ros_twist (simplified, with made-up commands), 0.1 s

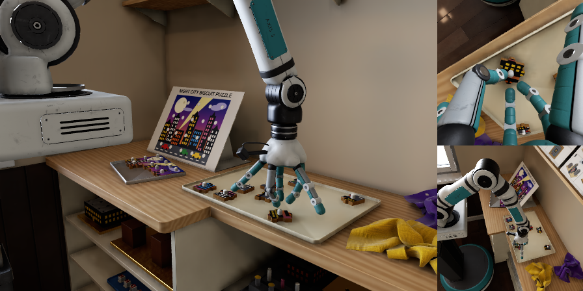R 521 -120 53, 0 0 -100, 98 22 0, 24, tips 0 -20 146, 111 -36 131, 12 16 147, -12 16 147, -113 -36 129. Base. Camera -81 -649 371, 60 77 -23, 79 -62 0

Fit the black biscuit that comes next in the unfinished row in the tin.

twist: {linear: {x: -0.002, y: -0.004, z: 0.001}, angular: {x: 0.00, y: 0.01, z: 0.04}}
gripper: {position: 0.024}
thumb: {thumb_x: 0.000, thumb_y: 0.000, thumb_z: 0.000}
index: {index_x: 0.000, index_y: 0.000, index_z: 0.000}
middle: {middle_x: 0.000, middle_y: 0.000, middle_z: 0.000}
ring: {ring_x: 0.000, ring_y: 0.000, ring_z: 0.000}
little: {little_x: 0.000, little_y: 0.000, little_z: 0.000}
cmd_vel: {linear: {x: 0.000, y: 0.000}, angular: {z: 0.00}}
